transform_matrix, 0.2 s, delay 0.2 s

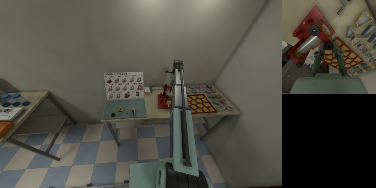R 790 -209 177, 0 0 -100, 68 -73 0, 26. Base. Camera 37 164 791, 72 -5 -69, -6 -100 0
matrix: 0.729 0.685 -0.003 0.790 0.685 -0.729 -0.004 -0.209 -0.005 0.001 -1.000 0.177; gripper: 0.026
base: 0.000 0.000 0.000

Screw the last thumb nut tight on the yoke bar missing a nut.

matrix: 1.000 -0.020 -0.002 0.789 -0.020 -1.000 -0.003 -0.206 -0.002 0.003 -1.000 0.177; gripper: 0.013
